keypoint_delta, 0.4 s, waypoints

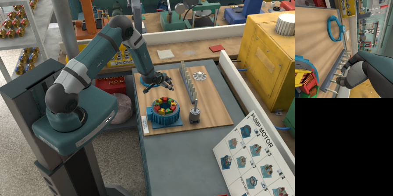R 103 970 1138, 67 75 0, -1 1 100, 8, tips 16 30 124, 16 63 125, 6 43 73. Base. Camera 1113, -2 68 73, 100 4 0

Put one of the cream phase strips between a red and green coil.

R559528589523477521520477512t500498500i499502501m500500501 B500500500
